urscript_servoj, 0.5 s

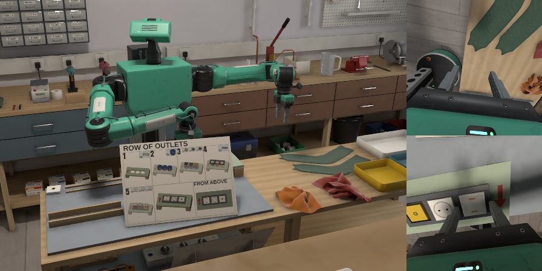R joints 82 19 -84 111 84 -96 96, 464 11 115, 0 0 -100, -7 -100 0, 63. L joints 85 88 -71 115 -84 102 -67, 437 501 212, 1 -1 -100, 100 -8 1, 64. Torso joints 597. Base. Camera 2071 -631 942, -84 37 -39, 41 91 0
servoj([1.4329, 0.3251, -1.4606, 1.9396, 1.4705, -1.6801, 1.6699]) # right
rq_move(110) # right
servoj([1.4837, 1.5408, -1.2459, 2.0074, -1.4682, 1.7755, -1.1747]) # left
rq_move(107) # left
set_torso([0.597])
set_base([0.000, 0.000, 0.0000])

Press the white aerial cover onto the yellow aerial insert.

servoj([1.4464, 0.6052, -1.3987, 2.1562, 1.5367, -1.7155, 1.3537]) # right
servoj([1.4836, 1.5410, -1.2461, 2.0067, -1.4682, 1.7751, -1.1755]) # left
